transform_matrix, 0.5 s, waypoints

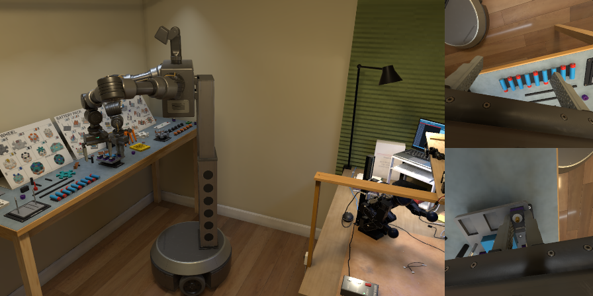R 415 -6 62, 0 0 -100, -86 52 0, 19. L 450 371 203, 0 0 -100, 85 53 0, 110. Base. Camera -3 2101 900, -9 -93 -36, -100 10 0
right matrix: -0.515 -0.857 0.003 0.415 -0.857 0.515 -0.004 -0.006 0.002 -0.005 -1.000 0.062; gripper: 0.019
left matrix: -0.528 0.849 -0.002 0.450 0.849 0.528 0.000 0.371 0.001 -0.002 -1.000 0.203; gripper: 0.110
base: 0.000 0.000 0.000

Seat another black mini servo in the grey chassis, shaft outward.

right matrix: -0.515 -0.857 0.001 0.415 -0.857 0.515 -0.004 -0.006 0.003 -0.003 -1.000 0.070; gripper: 0.030
left matrix: -0.528 0.849 -0.002 0.450 0.849 0.528 0.000 0.370 0.001 -0.002 -1.000 0.203
